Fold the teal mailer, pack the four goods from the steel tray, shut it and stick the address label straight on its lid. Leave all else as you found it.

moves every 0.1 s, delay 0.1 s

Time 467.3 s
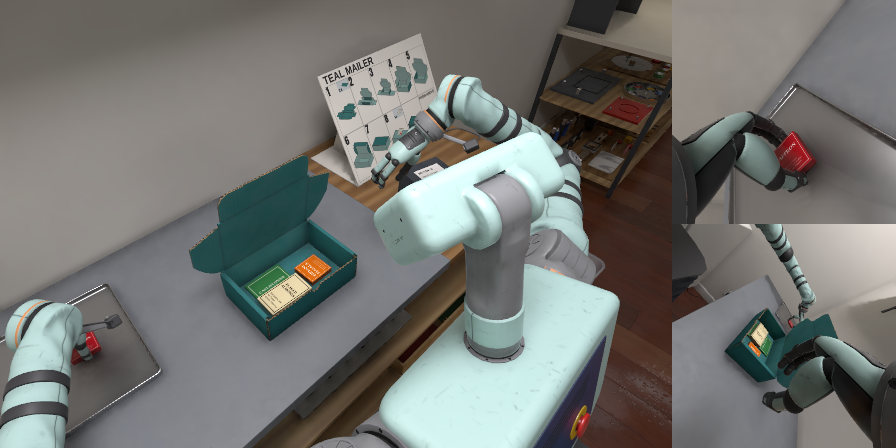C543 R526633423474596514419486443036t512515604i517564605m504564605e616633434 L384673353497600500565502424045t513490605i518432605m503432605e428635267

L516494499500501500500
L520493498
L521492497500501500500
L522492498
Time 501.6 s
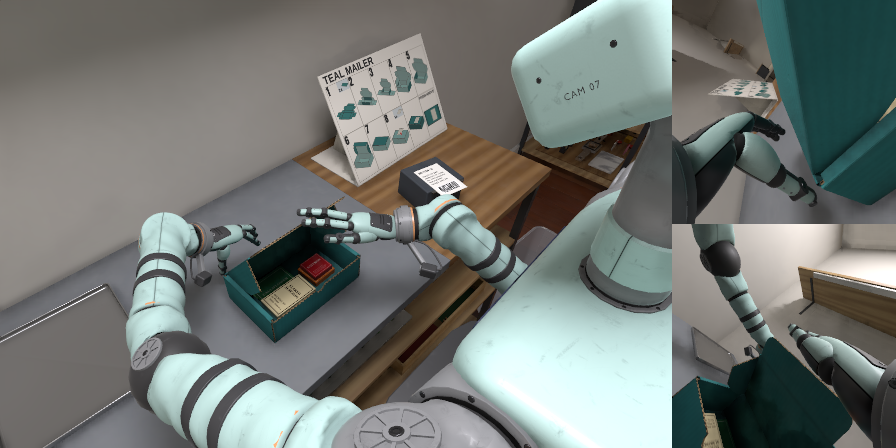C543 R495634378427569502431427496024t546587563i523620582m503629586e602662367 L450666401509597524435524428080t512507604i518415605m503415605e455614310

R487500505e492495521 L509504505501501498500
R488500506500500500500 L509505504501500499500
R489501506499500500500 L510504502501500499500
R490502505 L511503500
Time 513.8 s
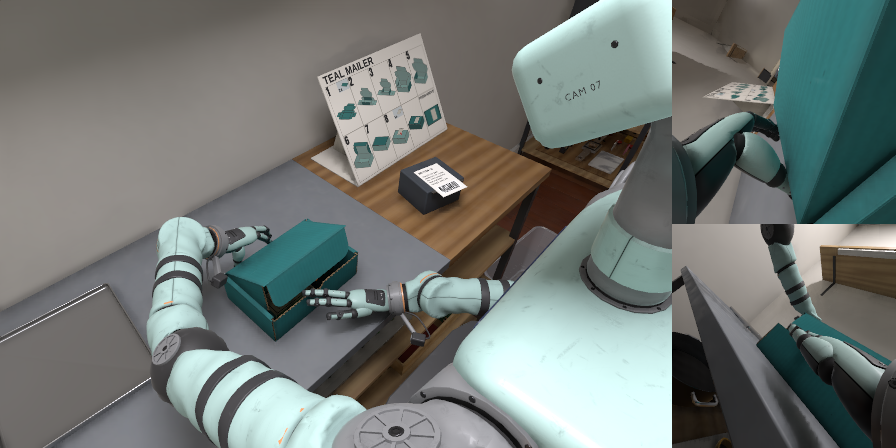C543 R498680372432573497427432499025t546587563i522620581m504629585e618659370 L455668404511596525435526428078t512506605i517416605m503415605e458615312

L497480502498498506500t501501500i500499500m500499500
L500477500496499507500
R500499499500500500500 L501503499501500499500t500501500
hold
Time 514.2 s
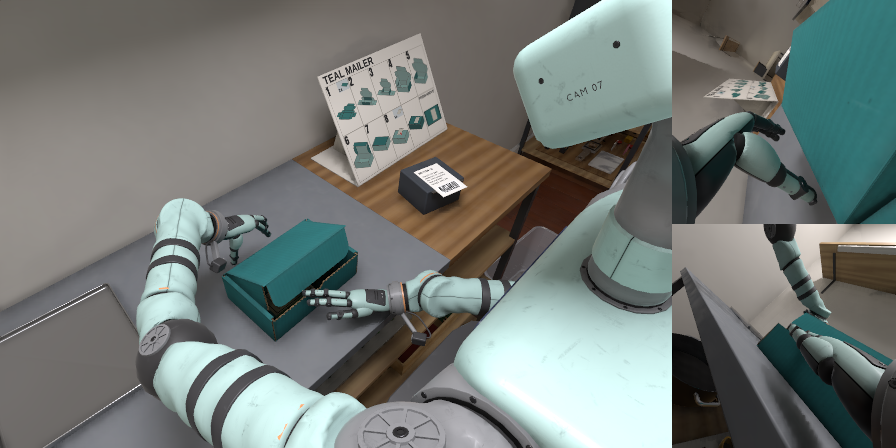C543 R498680372432573497427432500025t546587563i522620581m504629585e618659370 L454660405503597522434518427080t513507604i518414605m503414605e456612312

Rm499496504
R500499500
hold
hold
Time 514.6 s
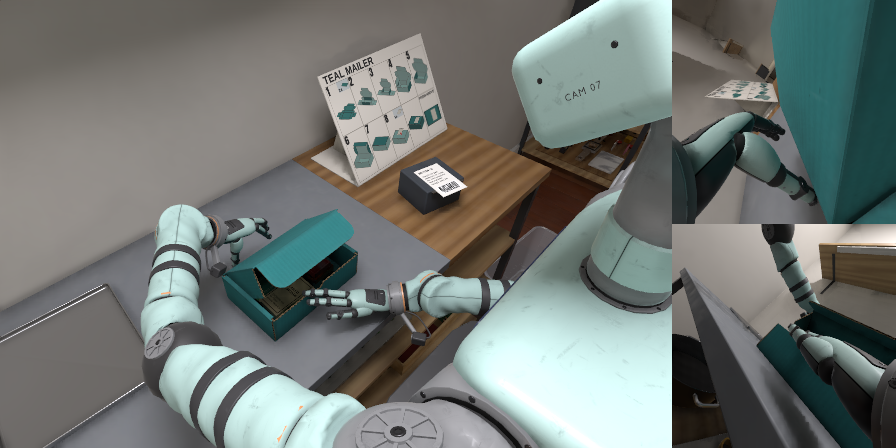C543 R498680372432573497427432500024t546587563i522620581m503628586e618659370 L454664405507597524435523427080t513507604i517414605m503414605e456614312

hold
R503492497498499497500 L500500498500500499500
R507485495496498495500m500497503 L500501498
R513483493496497495500 L501501499500501499500
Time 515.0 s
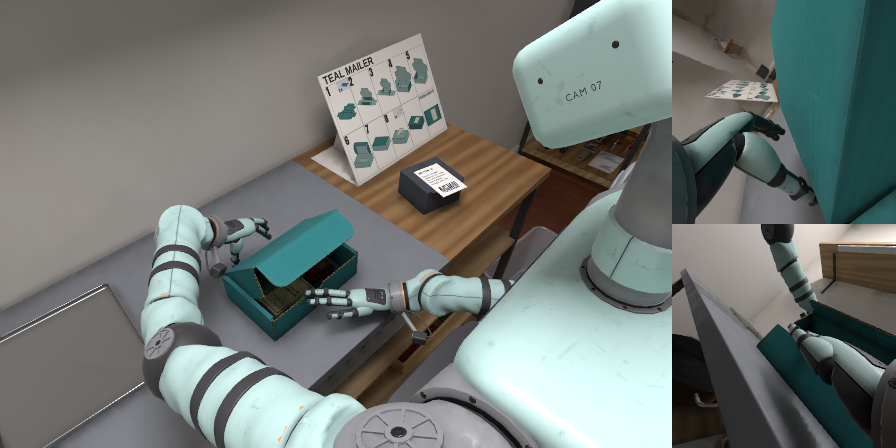C543 R499678371434575494425434501023t546587563i522620581m503626588e619659368 L454665405507597524435523427080t513507604i517414605m503414605e456614312

R518484493496496496500m501502498 L501501499
R520484495496495497500m501503497 L501502499501500499500
R521483498496494498500 L501502498501500499500
R517479501497496498500 L500502498
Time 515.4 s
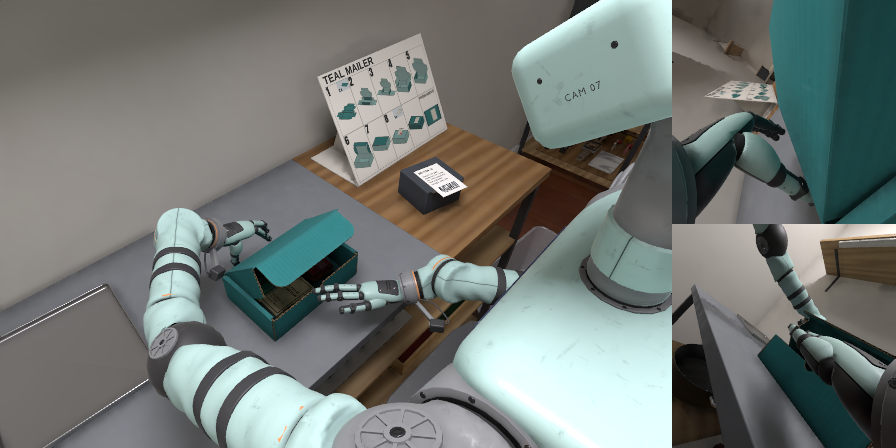C543 R507671369439578486421438500024t546587563i522620581m504628587e626656373 L454666404509596525435525428080t513507604i517414605m503414605e457615312

R512474504498497498500m500501499 L500502498500500499500
R508470504498498499500 L500502498501500498500
R506469504498498499500 L500501498
R503469503497499498500 L501501498500501499500
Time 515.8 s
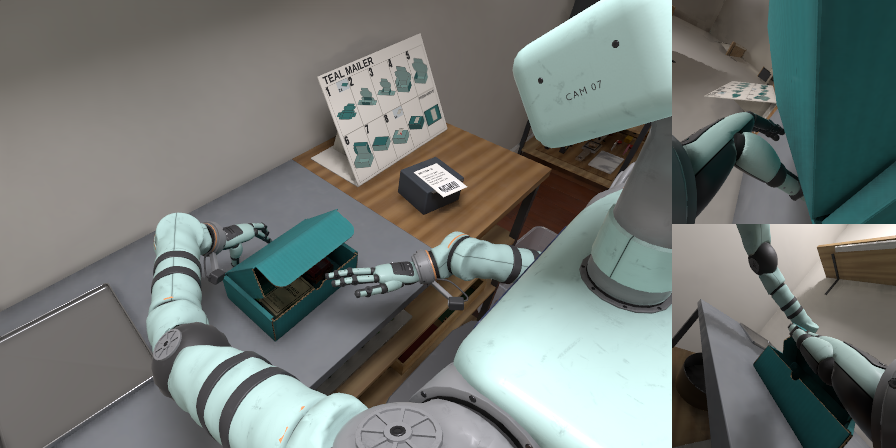C543 R512660370442579481420440498025t546587563i522620581m504629586e628652380 L454668404511596525436526428080t513507604i517414605m503414605e458616313

R498468502497501496500e486502509 L501501497
R490469505497503495500 L502500497
R483471508496504495500 L502500497
R478474509496505494500 L502501497
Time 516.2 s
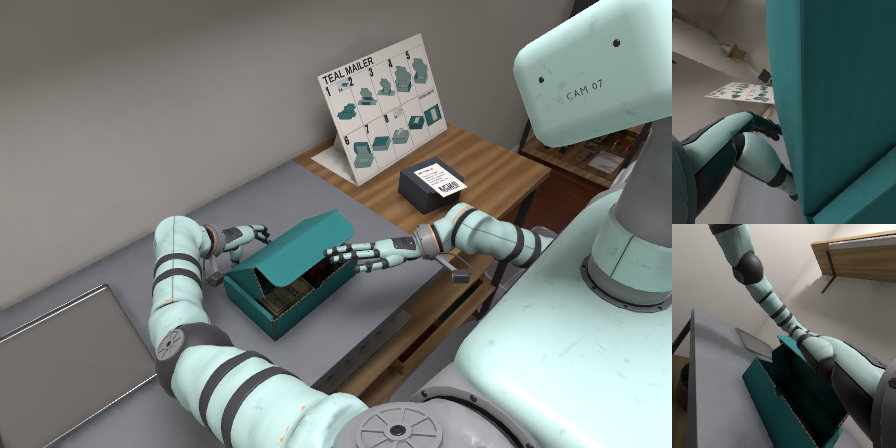C543 R510647373446582478416446503025t546587563i522620581m504629585e618653385 L454669404512596525435527429080t513507604i517414605m503414605e459617313

R476477509496506493500 L502501498
R478480508496507492500
R481482507495508491500
R482483507495508491500e460493512
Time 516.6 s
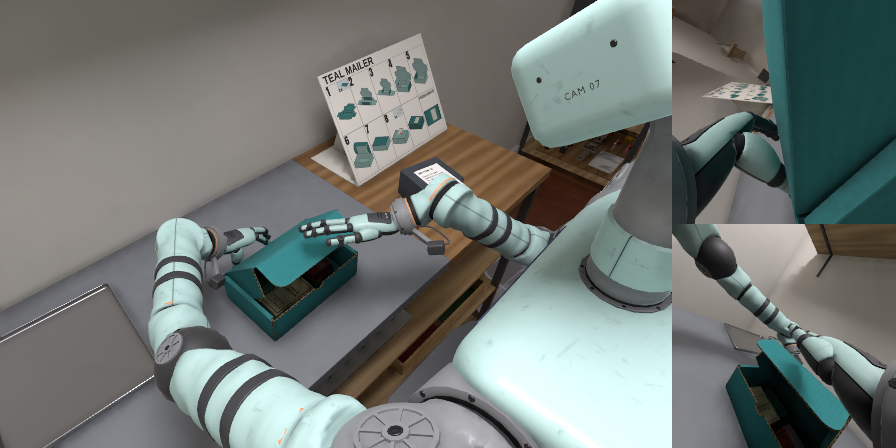C543 R500638377454586477411457515025t546587563i523620581m504629585e600652393 L454670403512596525435527429080t512507604i517414605m503414605e458617312

R482484506495509491500
R483484505495509491500
R483485506495508491500 Li501500500
R483487505495508491500 Lt501500500
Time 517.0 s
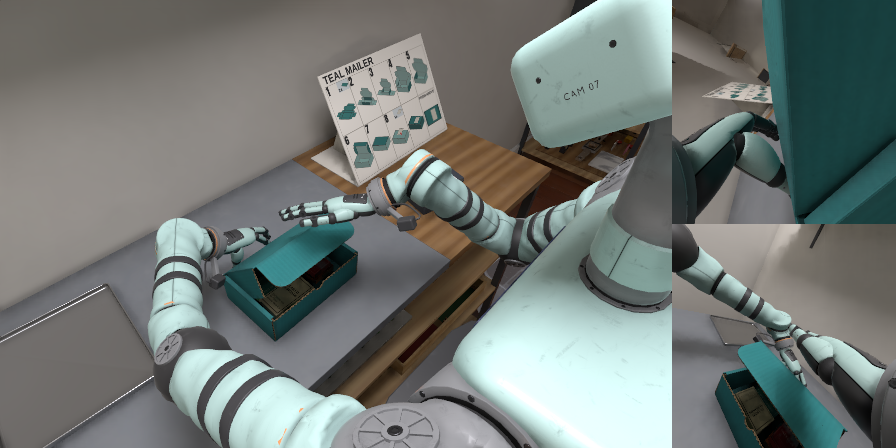C543 R492632380464590475409471529025t546587563i523620581m504629585e583646398 L454670403512596525435527429080t512507604i517414605m503414605e458617312

R484488504495508492500
R485490503496507492500
R485492503496507492500
R486493503496507493500
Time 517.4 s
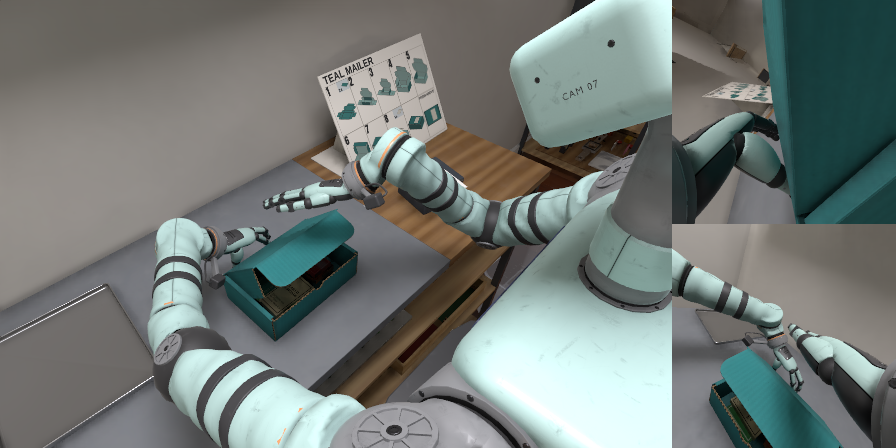C543 R485628382473592472410486541025t546587563i523620581m504629585e571639401 L454670403512596525435527429080t513507604i518415605m503414605e458617312

R487495504496506494500
R488496503496506494500
R489497502497505494500 Lt499500500
R494497501499503497500
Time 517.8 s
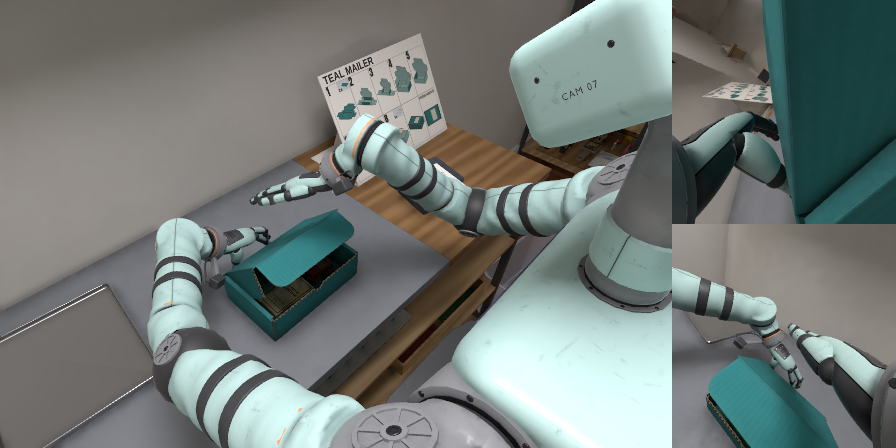C543 R479627384480593468413499550025t546587563i523620581m504629585e563633402 L454670403512596525435527429080t513507604i518415605m503414605e458617312

R499498500
hold
R502499499500500500500
Lt501500500
R501498499t501500500 Li500500499
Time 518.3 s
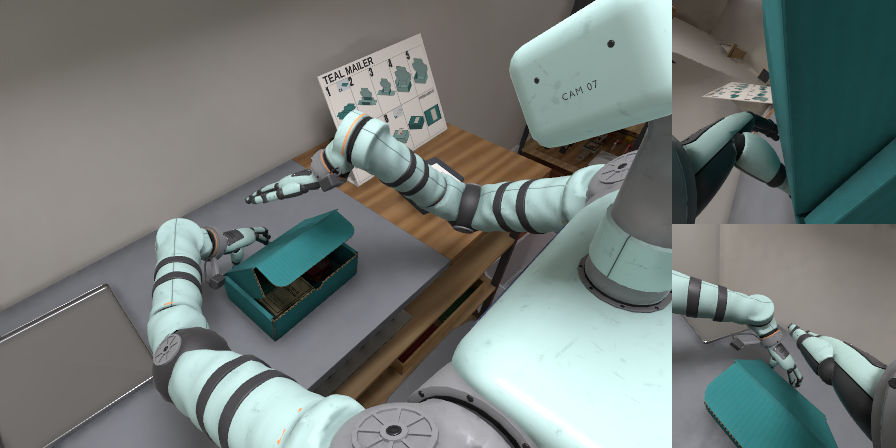C543 R478627384481593468414501552025t546587563i523620581m504629585e563633402 L454670403512596525435527429080t512507604i518414605m503414605e458617312

Rt509494503i499496504m500498502
Rt519473517i498487513m500489510
Rt512447532i496479518m500479515
Rt484427538i496478516m500468516 Li500499500
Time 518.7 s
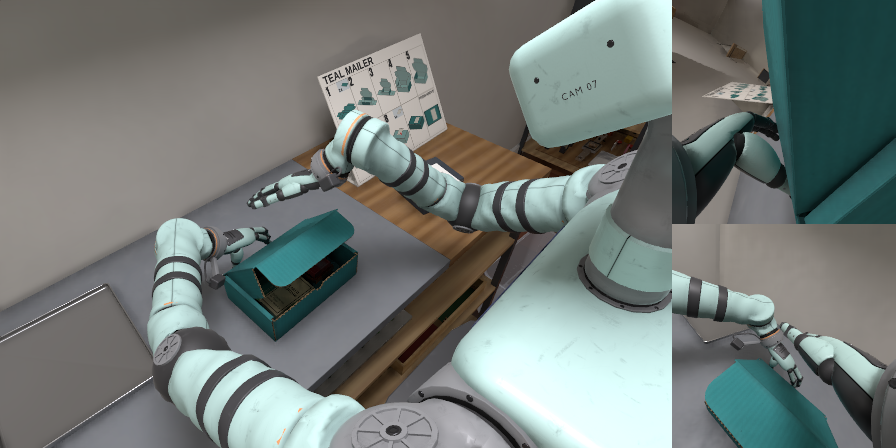C543 R478627384481593468414500552036t564565577i521610593m504618595e563633402 L454670403512596525435527429080t513507604i518415605m503414605e458617312

Rt451425527i497484510m500471511
Rt457451512i499488506
Rt470473500m499492501
Rt488489497 Li500500501
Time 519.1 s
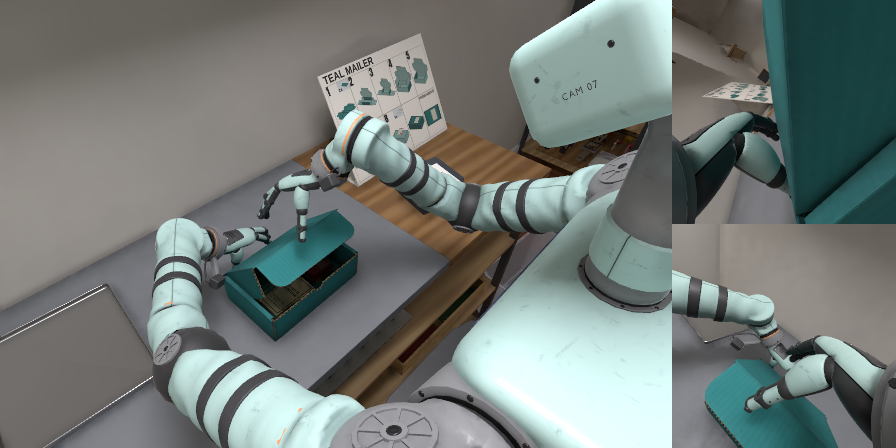C543 R478627384481593468414500552080t519495605i518591603m504590606e563633402 L454670403512596525435527429080t513507604i518414605m503414605e458617312

R500499499t493501500i500496502m500497500
R500504499498500499500t497506500i500491501m500492500
R499510498497500497500t498508501i500489501m500490500
R499512497497500496500i500494500m500495500
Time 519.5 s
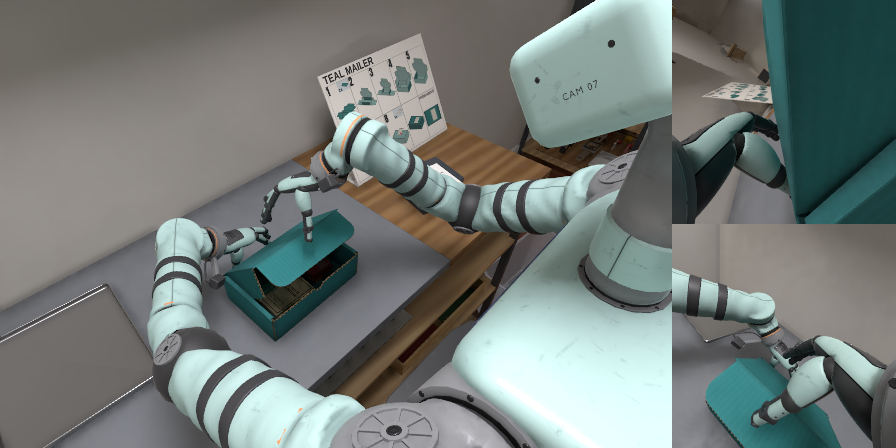C543 R477630384483592466414504552072t513497605i518581605m503583605e563633401 L454670403512596525435527429080t513507604i518414605m503414605e458617312

R499511497497500497500t499500500i500499500m501500500 Li500501500
R499511498497500497500t500507501i500496501m500498500
R499512498497500496500t500500499i500499500
R499513497496500496500t500504500i500496500m500498500e498505493
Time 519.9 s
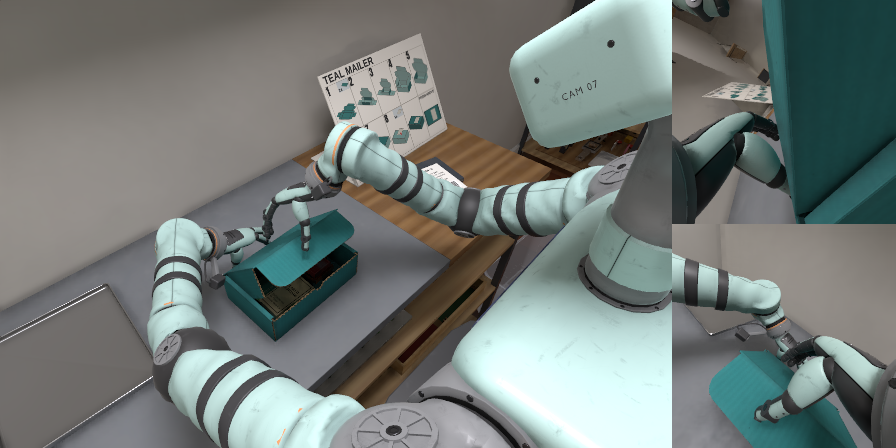C543 R477635383488591461415511551064t513502605i518577606m504580605e563635400 L454670403512596525435527429080t513507604i518415605m503414605e458617312

R499512497497500497500t501513500i500491500m500495500
R500508498500500500500t500499500i500501500m500499500
R500505499503500503500i500504500
R501504499504500504500t500492499m500502500
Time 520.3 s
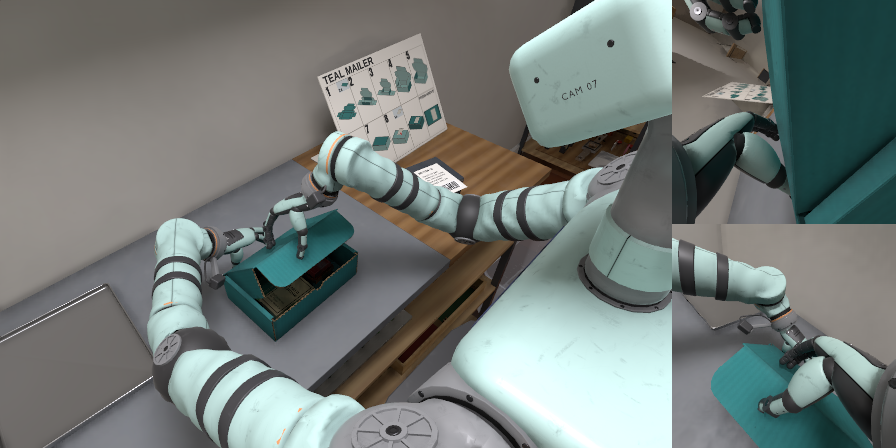C543 R476640382489591460415512551060t513504605i518576606m504577605e563637398 L454670403512596525435527429080t513507604i518415605m503414605e458617312

R501504499503500504500t500494499
R502504499503500504500t499496499
R502504499503500503500 Li500499500
R502503499503500503500
